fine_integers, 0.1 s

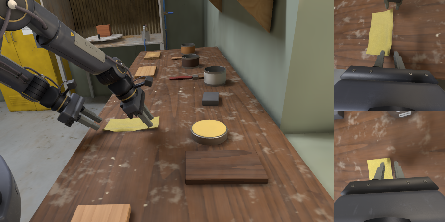R 598 -179 43, 45 -12 -88, -67 -70 -25, 26. L 463 -50 43, 62 -35 -70, -67 -70 -25, 26. Camera 166 -779 430, 59 68 -44, 73 -68 -7
59785,-17945,4318,-27339,11948,-7302,2604,46318,-4969,4345,25799,-11976,11841,2605

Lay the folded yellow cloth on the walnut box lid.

60329,-18139,3311,-27337,11950,-7298,2604,47278,-5478,3365,25805,-11985,11834,2605
